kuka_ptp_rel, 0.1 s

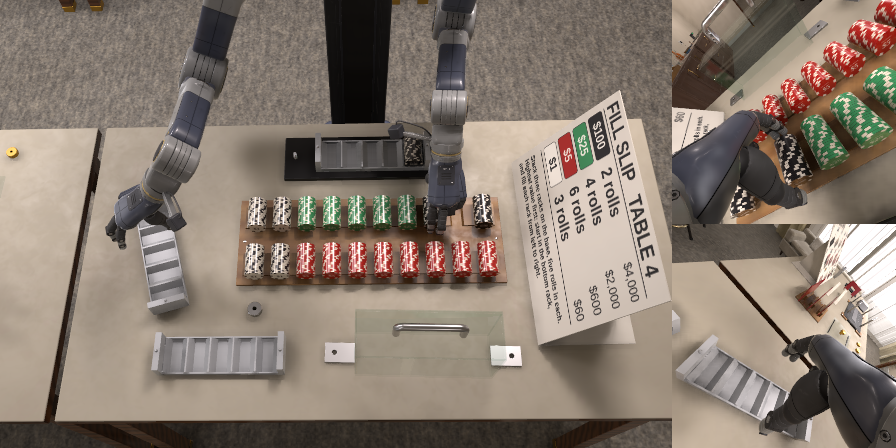R joints 43 33 -40 83 -13 -95 65, 512 -424 113, 0 0 -100, 29 -96 0, 92, tips 15 -7 125, 24 100 126, 6 100 125, -10 40 66, -21 39 60. L joints 1 -8 -9 109 -7 -65 9, 421 159 40, -1 0 -100, -100 -1 1, 82, tips 15 1 125, 24 -95 126, 7 -96 125, -10 -41 66, -21 -39 59. Torso joints 684. Base. Camera 1061 -5 1303, -43 -3 -90, -1 100 -3

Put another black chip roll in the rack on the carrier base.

L: PTP_REL {A1 0.04, A2 -0.08, A3 0.07, A4 -0.49, A5 0.04, A6 0.58, A7 -0.05}
L: GRIP(82.0)
